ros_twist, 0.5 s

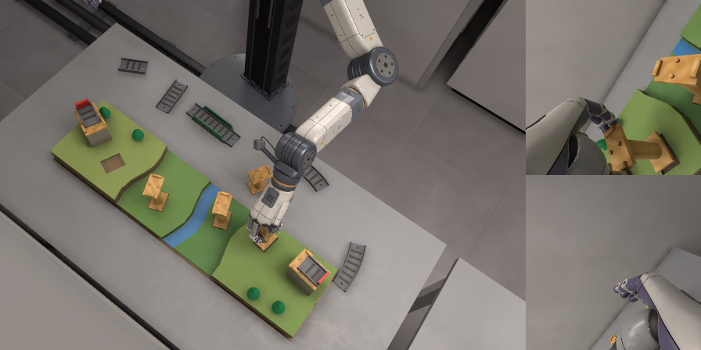R 483 -15 1172, 37 93 -4, 91 -37 -21, 96, tips 15 -12 123, 21 106 124, 4 106 125, -13 107 122, -28 104 102. L 559 600 915, 5 33 -94, -100 0 -6, 55, tips 15 -10 124, 24 -80 125, 6 -80 125, -10 -42 56, -22 -41 51. Base. Camera 889 782 2033, -34 -24 -91, -70 71 8

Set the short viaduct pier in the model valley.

right_twist: {linear: {x: 0.000, y: 0.000, z: 0.000}, angular: {x: 0.00, y: 0.00, z: 0.00}}
right_gripper: {position: 0.096}
right_thumb: {thumb_x: 0.000, thumb_y: 0.000, thumb_z: 0.000}
right_index: {index_x: 0.000, index_y: 0.000, index_z: 0.000}
right_middle: {middle_x: 0.000, middle_y: 0.000, middle_z: 0.000}
right_ring: {ring_x: 0.000, ring_y: 0.000, ring_z: 0.000}
right_little: {little_x: 0.000, little_y: 0.000, little_z: 0.000}
left_twist: {linear: {x: 0.000, y: 0.000, z: -0.032}, angular: {x: 0.01, y: 0.05, z: 0.00}}
left_gripper: {position: 0.040}
left_thumb: {thumb_x: 0.000, thumb_y: 0.000, thumb_z: 0.000}
left_index: {index_x: 0.000, index_y: 0.000, index_z: 0.000}
left_middle: {middle_x: 0.000, middle_y: 0.000, middle_z: 0.000}
left_ring: {ring_x: 0.000, ring_y: 0.000, ring_z: 0.000}
left_little: {little_x: 0.000, little_y: 0.000, little_z: 0.000}
cmd_vel: {linear: {x: 0.000, y: 0.000}, angular: {z: 0.000}}
